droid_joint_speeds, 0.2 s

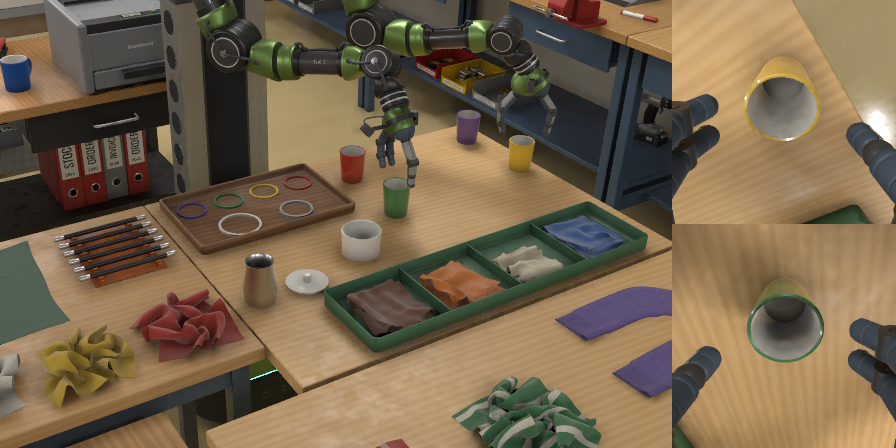R joints -39 24 73 -26 -66 -131, 569 123 109, 0 7 -100, -100 8 0, 87, tips 0 -53 146, 12 52 147, -12 52 147. L joints 33 13 89 -9 -63 -160, 531 520 108, 5 -5 -100, 64 77 0, 87, tips 0 52 146, 12 -52 147, -12 -52 147. Torso joints 711. Base. Camera 2007 -921 1003, -74 45 -50, 52 86 1

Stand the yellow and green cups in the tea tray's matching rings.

[0.00, 0.00, -0.03, 0.00, 0.03, 0.01, 0.31, 0.000, 0.000, 0.000, 0.000, 0.000, 0.000, 0.000, 0.000, 0.000, 0.00, 0.00, -0.03, 0.00, 0.03, 0.01, 0.30, 0.000, 0.000, 0.000, 0.000, 0.000, 0.000, 0.000, 0.000, 0.000, 0.000, 0.000, 0.000, 0.00]
